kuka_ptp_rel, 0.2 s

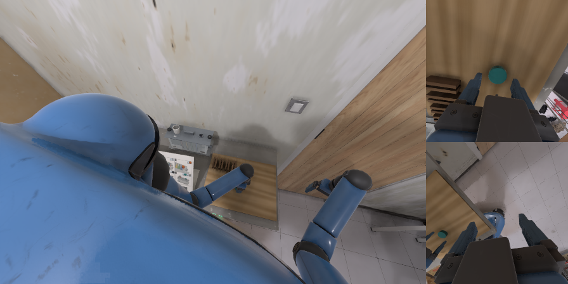R joints 4 20 92 0 -112 -4, 547 -251 216, 0 0 -100, 0 -100 0, 94. L joints -21 0 89 0 -89 -45, 412 90 57, 0 0 -100, -91 -42 0, 66. Torso joints 840. Base. Head 38 55. Camera 87 44 936, 45 35 -82, 62 -79 0

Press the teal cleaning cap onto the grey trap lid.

L: PTP_REL {A1 0.00, A2 0.01, A3 -0.12, A4 0.00, A5 0.11, A6 0.00}
